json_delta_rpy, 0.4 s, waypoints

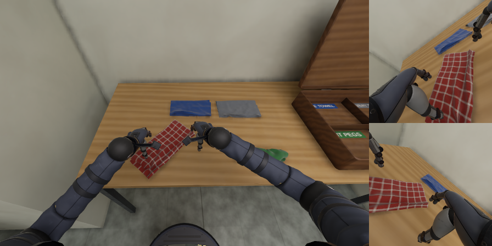R 520 -55 101, 11 11 -99, 97 20 13, 88, tips 15 -5 124, 24 98 125, 6 98 126, -10 40 66, -21 39 59. L 485 168 100, 11 -7 -99, -99 -4 -11, 88, tips 15 5 124, 23 -99 126, 6 -99 125, -10 -40 66, -21 -39 60. Base. Head 0 50. Camera 127 0 681, 64 0 -77, 0 -100 0

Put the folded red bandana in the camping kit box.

{"right": {"position": {"x": -18.5, "y": 51.4, "z": -4.9}, "rotation": {"roll": 4.5, "pitch": 4.0, "yaw": -21.3}, "thumb": {"thumb_x": 0.1, "thumb_y": 0.1, "thumb_z": 0.0}, "middle": {"middle_x": 0.0, "middle_y": 0.2, "middle_z": 0.0}, "ring": {"ring_x": -0.1, "ring_y": 0.1, "ring_z": 0.2}, "little": {"little_x": -0.4, "little_y": 0.1, "little_z": 0.4}}, "left": {"position": {"x": 68.3, "y": 2.2, "z": -4.7}, "rotation": {"roll": -6.5, "pitch": 1.9, "yaw": -26.5}, "thumb": {"thumb_x": 0.1, "thumb_y": 0.0, "thumb_z": 0.0}, "middle": {"middle_x": 0.0, "middle_y": -0.2, "middle_z": 0.0}, "ring": {"ring_x": -0.1, "ring_y": -0.1, "ring_z": -0.1}, "little": {"little_x": 0.3, "little_y": 0.1, "little_z": 0.1}}, "base": {"forward": 0.2, "left": 0.0, "turn_left": 0.0}, "head": {"pan": 0.0, "tilt": 0.2}}
